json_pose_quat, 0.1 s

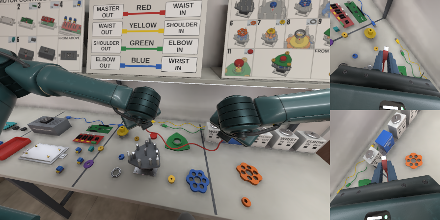R 437 -167 166, 60 -35 -72, -63 -76 -16, 14. L 444 165 174, 61 36 -70, 63 -76 16, 14. Base. Camera 118 13 437, 84 14 -53, 16 -99 0
{"right": {"position": [0.437, -0.167, 0.166], "rotation": [0.055, 0.861, -0.343, 0.371], "gripper": 0.014}, "left": {"position": [0.444, 0.165, 0.174], "rotation": [0.057, -0.857, -0.344, -0.380], "gripper": 0.014}, "base": [0.000, 0.000, 0.000]}

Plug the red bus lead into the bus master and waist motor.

{"right": {"rotation": [0.056, 0.861, -0.343, 0.371], "gripper": 0.000}, "left": {"position": [0.444, 0.166, 0.173], "rotation": [0.056, -0.857, -0.344, -0.380], "gripper": 0.001}, "base": [0.001, -0.018, 0.000]}
